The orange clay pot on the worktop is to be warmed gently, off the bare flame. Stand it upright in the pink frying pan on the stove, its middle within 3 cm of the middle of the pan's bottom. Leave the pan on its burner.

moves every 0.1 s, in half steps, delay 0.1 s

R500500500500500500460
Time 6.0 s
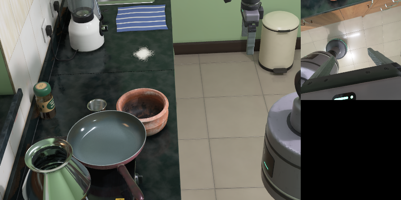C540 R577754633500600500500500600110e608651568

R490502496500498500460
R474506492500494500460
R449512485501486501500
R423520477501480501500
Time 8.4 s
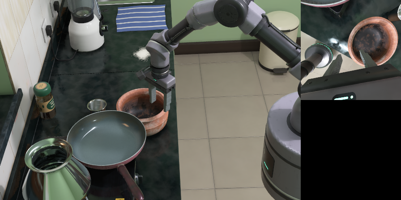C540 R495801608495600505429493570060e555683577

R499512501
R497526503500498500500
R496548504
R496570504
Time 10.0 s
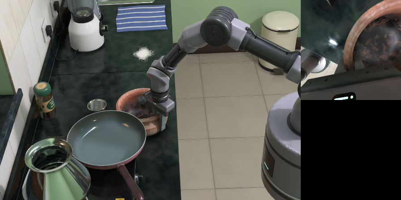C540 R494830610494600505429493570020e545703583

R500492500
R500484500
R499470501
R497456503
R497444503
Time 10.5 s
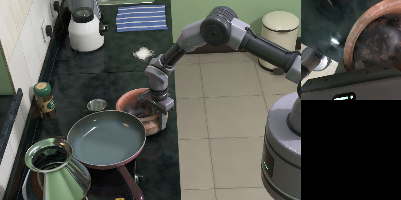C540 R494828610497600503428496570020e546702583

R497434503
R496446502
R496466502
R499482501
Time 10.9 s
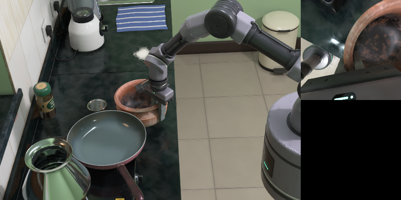C540 R494816610497600503428495570019e549694581

hold
hold
hold
R497478503507498507500
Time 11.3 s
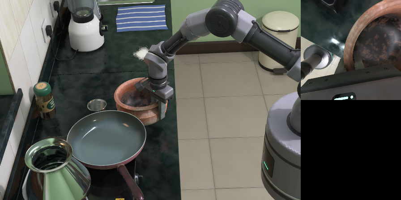C540 R494816610497600503428496570019e549694581

R499462501507496507500
R500442500504492507500
R497424500503490506500
R497406500504492504500
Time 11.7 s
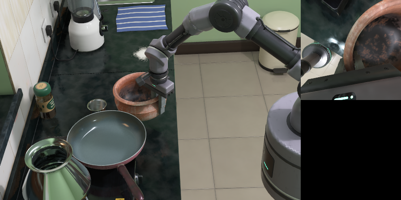C540 R494807610495600504425493566020e552689580

R496392496504492504500
R492390485504490504500
R486396471503490503500
R474420443503490503500
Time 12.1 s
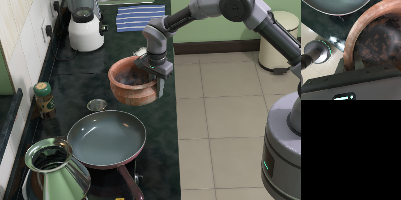C540 R493785607495600504420493560020e559678575

R463446419503488506500
R460470405503488506500
R458486401502490504500
R457494400500490506500
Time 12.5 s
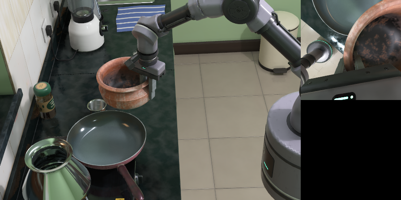C540 R485776589495600505416493553020e559674566

R457500400502488507500
R460500400502488507500
R460498402502490507500
R463500414500490506500
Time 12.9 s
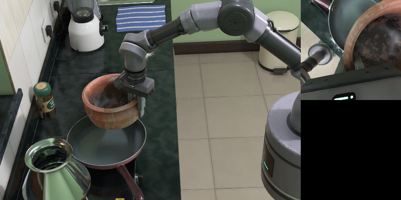C540 R475777564495600504411494545020e552678554

R469498428500492506500
R477496448502496507500
R486494468502498507500
R492494485
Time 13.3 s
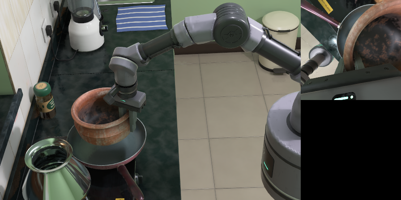C540 R470778552495600503409494541020e549682549

hold
R499492501502500507500
R499492501
R499492501503500508500
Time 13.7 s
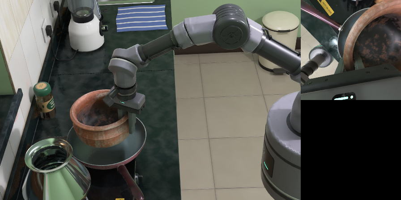C540 R470778551495600503409494541020e549682548

hold
hold
hold
hold
R496492502
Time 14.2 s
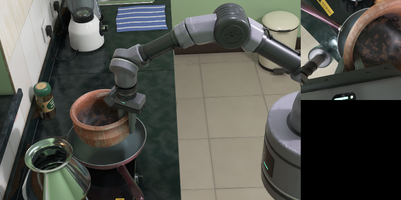C540 R470778551494600503409493541020e549682548

R496490502502500507500
hold
hold
hold
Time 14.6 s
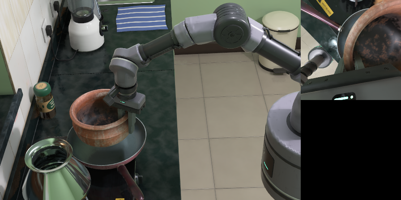C540 R469778551493600503409493541020e549682548

hold
R499504501
R499516501
R499532501
R499544501
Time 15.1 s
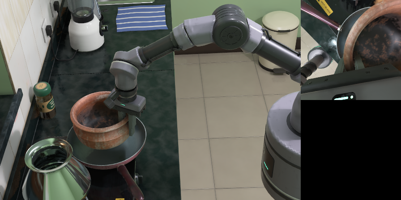C540 R469782551493600503409493541020e548683548

R501546501
R500540503
R499530501
R497522500
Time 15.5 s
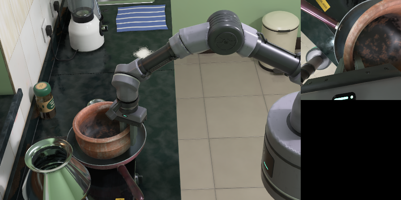C540 R470794552493600503409493541020e545688548

R500512500
R500504500
hold
hold
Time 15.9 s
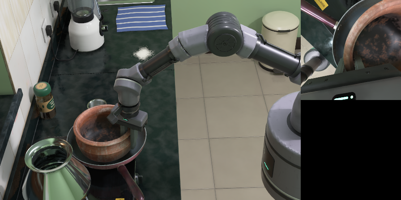C540 R469796551491600503409491541019e544689548

hold
R500506500498500496522
hold
hold
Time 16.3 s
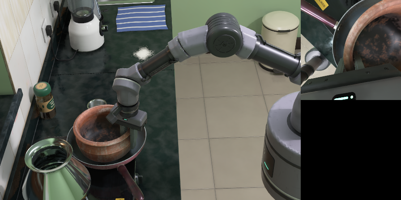C540 R469796551493600503409492541019e544689548

hold
hold
hold
R501494501
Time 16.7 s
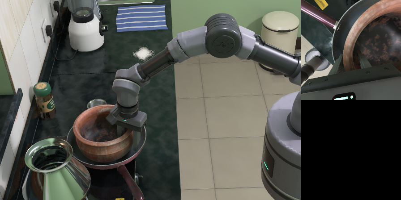C540 R469797551493600503409493541041e544690548

R501484501
R503464500
R506440497
R507424496
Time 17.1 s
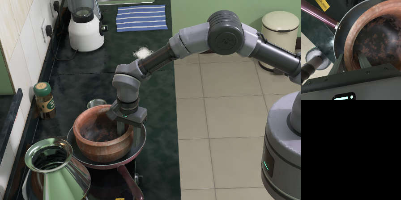C540 R470791552493600503409492541041e545687548

R507412496
R511406494501500499540
R518406492501500499540
R531418488501500499540
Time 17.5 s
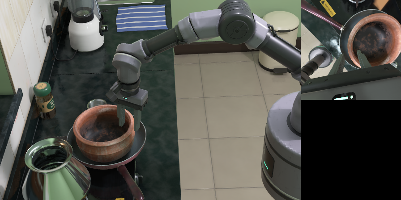C540 R473768550492600503409492541041e554676547

R543438480500500497540
R543460480499500499540
R535480486499500499534
R522492491
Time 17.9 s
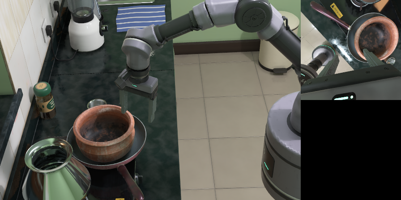C540 R481759547492600503409491541081e561669546

hold
hold
hold
hold
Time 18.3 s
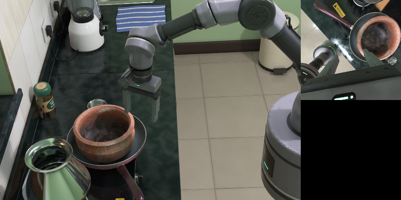C540 R482758546493600503409492541081e564667546

hold
hold
hold
hold
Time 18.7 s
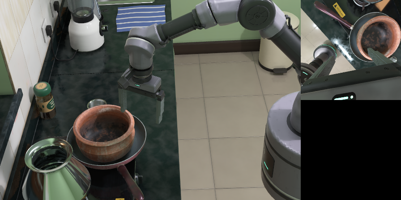C540 R482758546493600503409492541110e563667546

hold
R501500499
hold
hold
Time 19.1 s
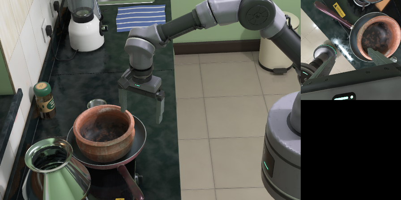C540 R482758546493600503409492541110e564667546

hold
hold
hold
hold
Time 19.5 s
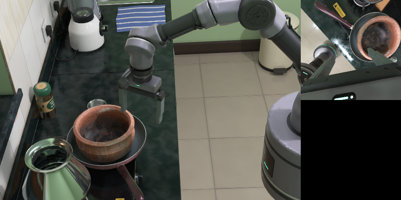C540 R483758546493600503409492541110e564667546

done
